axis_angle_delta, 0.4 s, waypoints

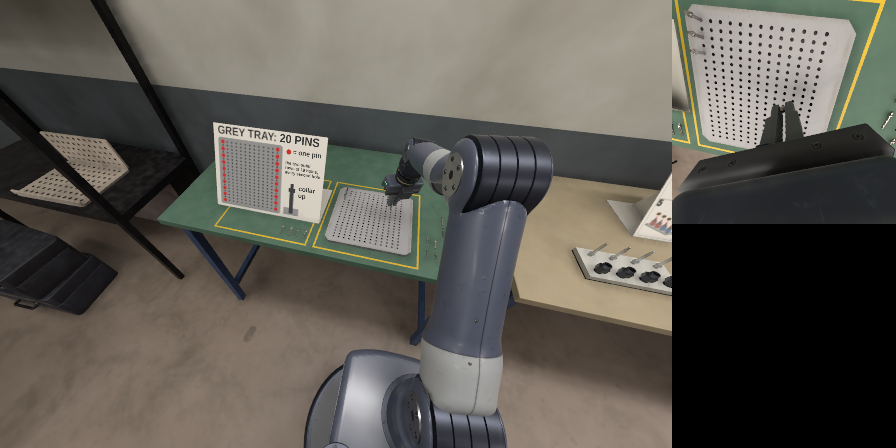R 622 126 99, 15 16 -98, 42 -90 -8, 7. Base. Camera 16 173 665, 62 16 -77, 25 -97 0

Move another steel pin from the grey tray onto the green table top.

position: -2.2 -14.4 -3.5; rotation: -0.29 0.64 -0.71 24.1; gripper: 0.5
base: 0.0 0.0 0.0
